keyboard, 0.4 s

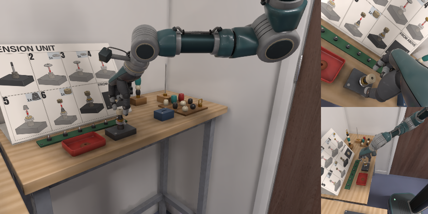R -120 217 634, -1 100 -1, -66 0 75, 28, tips 15 17 125, 15 77 126, 6 43 74, -10 40 66, -22 40 59. Base. Camera 1154, 1 31 95, 100 -2 0

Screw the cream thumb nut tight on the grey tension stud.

> d3 r30 s2 z38 thumb 0 -21 -1 index 0 19 -2
